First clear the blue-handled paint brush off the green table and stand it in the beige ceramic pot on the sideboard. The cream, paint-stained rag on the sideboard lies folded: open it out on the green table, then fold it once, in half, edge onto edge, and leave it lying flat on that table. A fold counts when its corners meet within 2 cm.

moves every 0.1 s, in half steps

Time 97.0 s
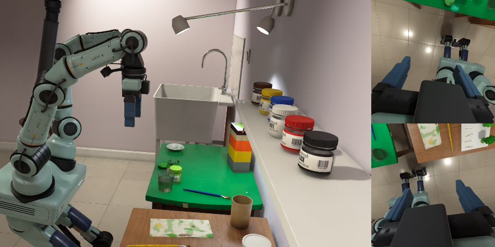C517 R465580505500600500495500400094e401560513 L438585650500600500495500400094e368549636

hold
R500496500 L500496500
R500484500e501484502 L500484500e499488514
R500466500e499466503 L500468500e499472522
R503448501e501448502 L503448501e499458526
R503432501e506440503 L503434501e504448526
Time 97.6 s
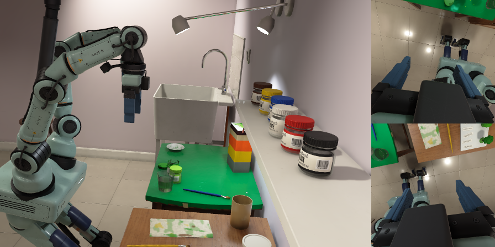C517 R464576505500600500495500400094e401556513 L438581650500600500496500400094e368546639

R504430500e505436501 L504430500e503444521
R502428499e503432501 L503430501e503442517
R502432499e497428499 L502432499e501442513
R502436499499500498500e492424498 L502438499499500498500e499440510
R503440501e489422497 L502440499e498442508
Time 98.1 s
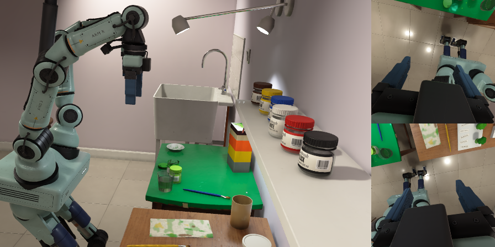C517 R465562505500600500496500400094e402543513 L439568650500600500495500400094e369535642

R502440499e487422498 L503442501e498442508
R500444500e489422497 L500444500e500444507
R500450500e485422497 L500450500e498446508
R498464501501500502500e479426496 L497462499501500502500e495452508
Re482448497 Le495468508
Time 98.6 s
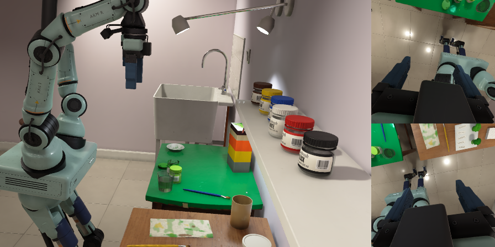C517 R465551505501600500496500400094e399528513 L439557650501600500496500400094e368525644

R497494499 L497492499
hold
L494500501
L494496501500500500500
hold
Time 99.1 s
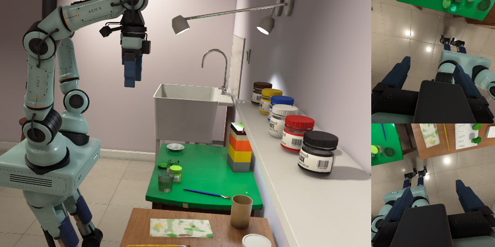C517 R464551505500600500495500400094e397524513 L438556650500600500496500400094e368523644

hold
R519518517499500498495
R531540533500502496488
R551568556499504494500
R569588571499504494492
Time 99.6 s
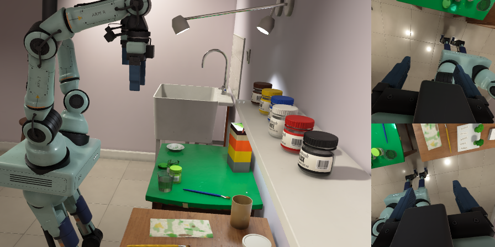C517 R467554507501600500495500400082e398524513 L438556650500600500496500400094e368522644

R582600580500504493500
R585606585499504491492
R585608585499504491500
R583608586498504489493
R585608585498504489500
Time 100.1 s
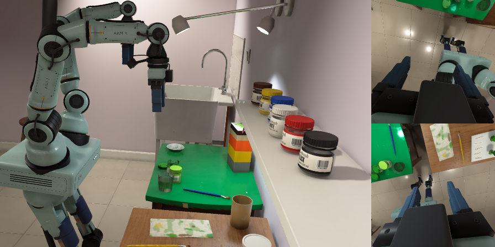C517 R484576524506600498492499400059e407526515 L438556650500600500496500400094e368522644

R586608586499506491492
R586608586499506491500
R586608586501506490492
R585608585500504488500
R585610585498504489492
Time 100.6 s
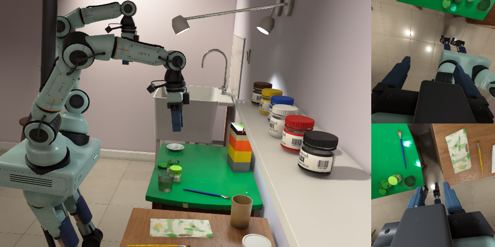C517 R501597541512599498488499401043e422532520 L438556650500600500496500400094e368522644

R585610585498504489500e592554541
R585610585499504491496
R584612580499504491500
R585616573499504491500
R583624562499504491500
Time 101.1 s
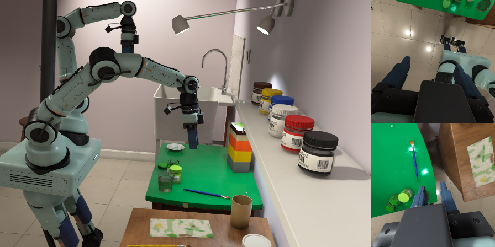C517 R517619557518598497485499401031e440544529 L438556650500600500496500400094e368523644

R581628555499504491500
R578632549499504491500
R576634543
R575634541500504493500
R573628538500502493500
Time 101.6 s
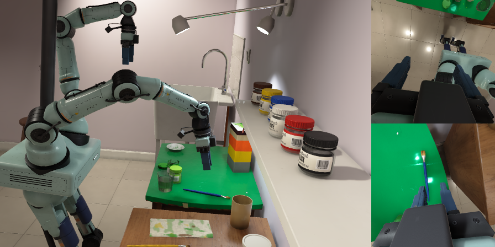C517 R532645568522597496483500402031e455563541 L438556650500600500496500400094e368523644

R563610532499502494500
R550588526499502494500
R532556516
R518530508
hold
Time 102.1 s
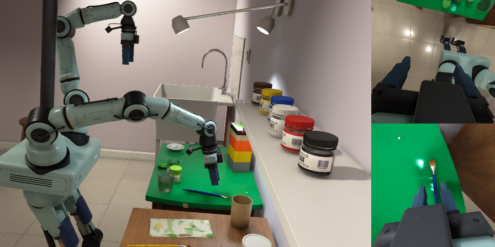C517 R541661573525597495481500402031e461580549 L438556650500600500496500400094e368523644

hold
hold
hold
R506518494504504500497
R511536491510510497500
R513552490511512496500
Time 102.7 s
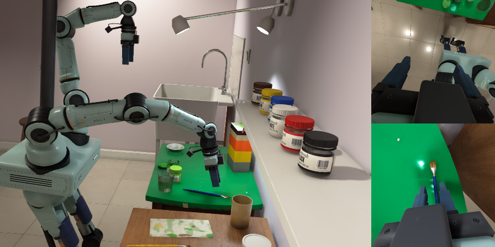C517 R542663573525597496480501402028e461582548 L438556650500600500496500400094e368523644

R513554490511510496500
R509548492
R507540496504504500500
R504534500
R504528500
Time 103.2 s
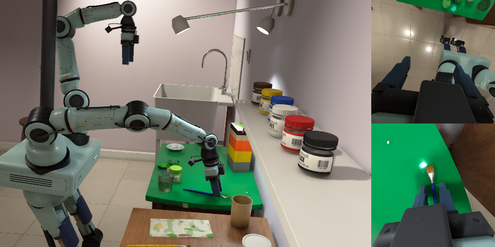C517 R544673571527596500475507403028e462589547 L438556650500600500496500400094e368523644

hold
R502510499
hold
hold
R500508500500500500494
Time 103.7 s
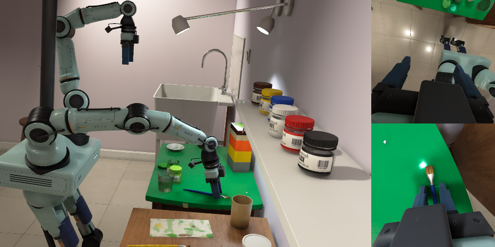C517 R544674571527596500475507404028e463591548 L438556650500600500496500400094e368523644

R500508500500500500472
R499508503
hold
hold
hold
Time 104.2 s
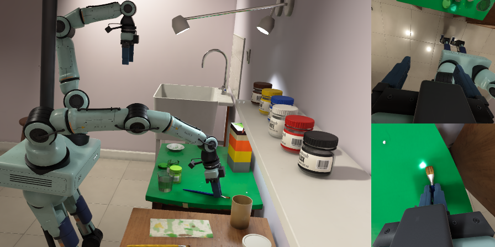C517 R544675571527596500475507404009e463591548 L438556650500600500496500400094e368523644

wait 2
Re499498510
Re498494520
Re496492528
Re496492533
Re494494534
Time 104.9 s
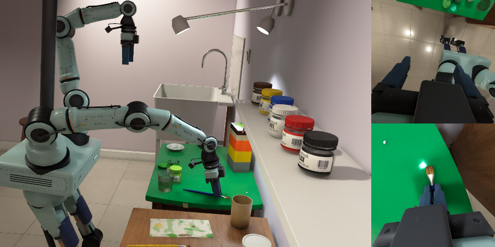C517 R544675571527596500475507404009e462589551 L438556650500600500496500400094e368522644

Re494498534
Re493500535
R497496502
R497468502
R495436499499500498500
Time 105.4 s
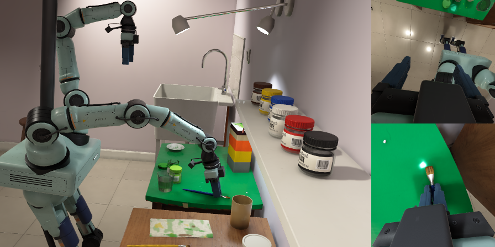C517 R544675571527596500475507404009e461588556 L438556650500600500496500400094e368523644

R501400490498500489500
R505382476494498478500e465382504
R517368453490498459500
R526360434485498444500
R533354418484498430500
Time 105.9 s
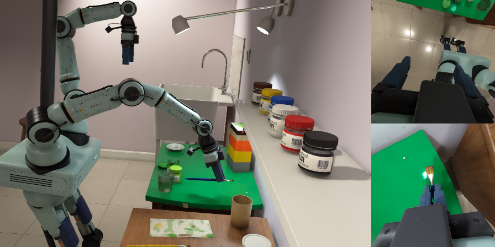C517 R546652566543590496477507403009e454566557 L438556650500600500496500400094e368523644

R534350412482496422500
R536348411481496421500
R535348410481496421500
R537348406480496419500
R539356396481498416500
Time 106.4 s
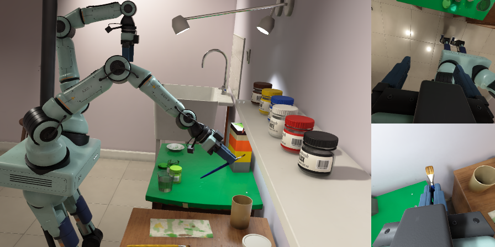C517 R553623548582556489483506402009e442550564 L438556650500600500496500400094e368523644

R539374382478498415500
R540400367479500417500
R540430358479500424500
R537462362481502437500
R530496382486502457500
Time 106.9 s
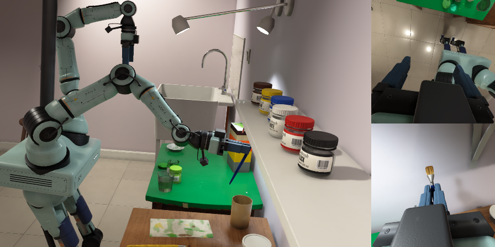C517 R561604523599505485485501401009e449561566 L438556650500600500496500400094e368523644

R523520412
R513522448
R506516475501500497500
hold
R500504500
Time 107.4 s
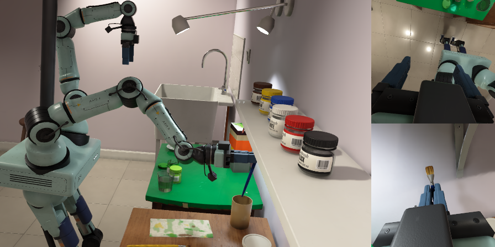C517 R564607512599495485485500401009e455570559 L438556650500600500496500400094e368523644

hold
hold
hold
R498518489
R497538479
R494562478e520546491
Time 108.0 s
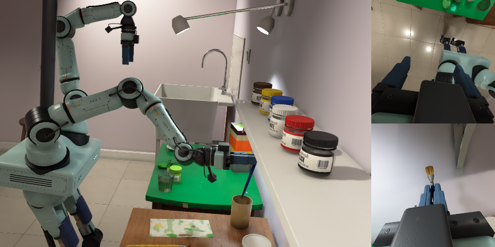C517 R564608512599495485485500401009e456571558 L438556650500600500496500400094e368523644

R491576484
R490582494
R490584499
R491574501
R493562500
